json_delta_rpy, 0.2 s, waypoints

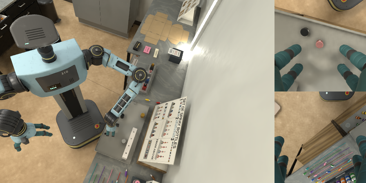R 358 -203 399, 0 0 -100, 0 100 0, 112, tips 19 -66 131, 19 66 131, -19 66 131, -19 -66 131. L 393 167 41, 0 0 -100, -81 59 0, 60, tips 18 38 131, 19 -38 131, -19 -38 131, -19 39 131. Base. Camera 711 16 1198, -37 35 -86, 51 85 13

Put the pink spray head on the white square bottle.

{"right": {"position": {"x": 0.1, "y": -0.1, "z": -0.1}, "rotation": {"roll": 0.0, "pitch": -0.1, "yaw": 0.0}}, "left": {"position": {"x": 2.0, "y": 0.0, "z": -21.1}, "rotation": {"roll": 0.4, "pitch": -0.2, "yaw": 0.1}, "grip": 0.22, "thumb": {"thumb_x": 0.0, "thumb_y": -20.1, "thumb_z": 0.1}, "index": {"index_x": 0.0, "index_y": 18.6, "index_z": 0.1}, "middle": {"middle_x": 0.0, "middle_y": 18.7, "middle_z": 0.1}, "ring": {"ring_x": 0.0, "ring_y": -18.7, "ring_z": 0.1}}, "base": {"forward": 0.3, "left": -0.3, "turn_left": 0.0}}
